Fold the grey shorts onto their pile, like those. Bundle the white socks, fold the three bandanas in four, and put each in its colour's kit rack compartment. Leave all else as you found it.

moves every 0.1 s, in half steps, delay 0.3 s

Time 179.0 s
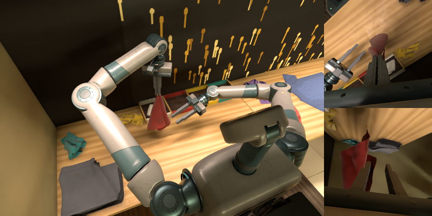C547 R511721432417535456547500412040e651683444 L491673435500600500401500514002e432627378

R450514474
R458510477
R469508481
R481504488
R490502492
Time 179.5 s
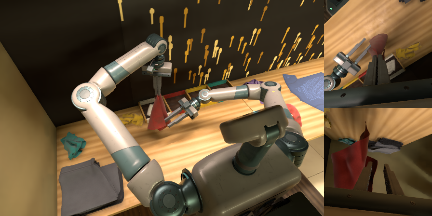C547 R501724427418535454548499413032e640684448 L491673435500600500401500514002e432627378

hold
hold
hold
hold
hold
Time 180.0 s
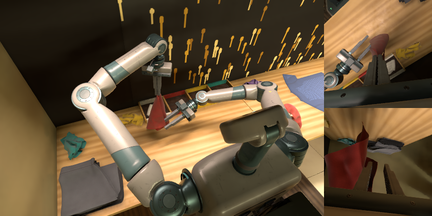C547 R497725425418535455548500412032e636685449 L491673435500600500401500514002e432627378

hold
hold
R501498498500500500486
hold
hold
hold
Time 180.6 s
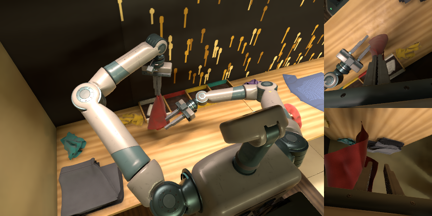C547 R497725425418535455548500412032e636685449 L491673435500600500401500514002e432627378

R499498497500500500491
hold
R499498497500500500491
hold
hold
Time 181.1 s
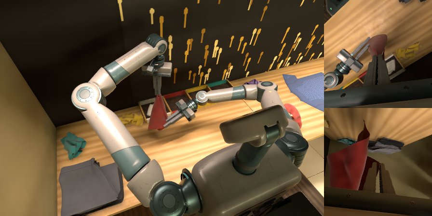C547 R497725425418535455548499412009e636685449 L491673435500600500401500514002e432627378

hold
hold
hold
hold
hold
